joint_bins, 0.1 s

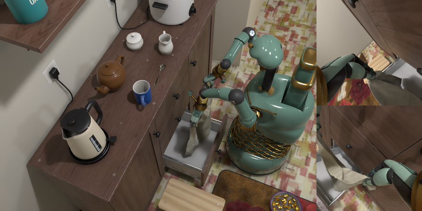R joints 139 19 67 115 103 55 -94, 345 10 537, -18 14 -97, 97 17 -16, 0, tips 12 34 106, 17 41 105, 2 39 106. L joints 164 6 11 117 131 63 -49, 347 246 527, 7 -6 -100, 2 -100 6, 0, tips 12 -36 106, 19 -39 104, 3 -42 107. Torso joints 179. Camera 16 1059 2068, 30 -46 -84, -90 -42 -10

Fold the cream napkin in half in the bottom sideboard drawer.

129 125 133 123 139 136 123 0 128 128 128 128 128 128 128 128 128 132 135 126 129 135 134 126 0 128 128 128 128 128 128 128 128 128 128
